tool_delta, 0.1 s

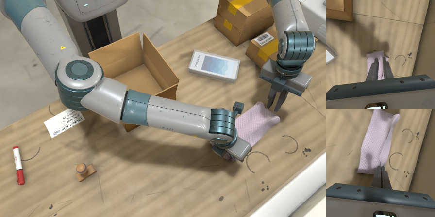R 219 782 265, 35 94 5, 70 -22 -68, 3. L 369 738 418, 13 98 -12, 73 -18 -66, 16. Camera 809, -1 88 48, 100 1 0

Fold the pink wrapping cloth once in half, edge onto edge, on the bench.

R500500501500500500499 L498501501501500503505
